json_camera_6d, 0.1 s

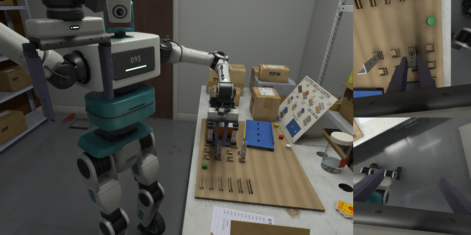R -203 -33 515, -1 90 44, -64 33 -69, 128. L 199 117 1102, 0 90 43, -99 -6 12, 21. Base. Camera 684, 1 -90 -44
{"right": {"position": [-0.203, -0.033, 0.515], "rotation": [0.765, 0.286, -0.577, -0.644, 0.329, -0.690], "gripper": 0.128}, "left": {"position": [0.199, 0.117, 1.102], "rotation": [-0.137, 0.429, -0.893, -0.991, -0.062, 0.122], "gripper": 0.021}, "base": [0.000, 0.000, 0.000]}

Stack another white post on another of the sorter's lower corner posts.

{"right": {"position": [-0.204, -0.033, 0.515], "rotation": [0.765, 0.286, -0.577, -0.644, 0.329, -0.691], "gripper": 0.128}, "left": {"position": [0.199, 0.108, 1.098], "rotation": [-0.137, 0.429, -0.893, -0.991, -0.062, 0.122], "gripper": 0.000}, "base": [0.000, 0.000, 0.000]}
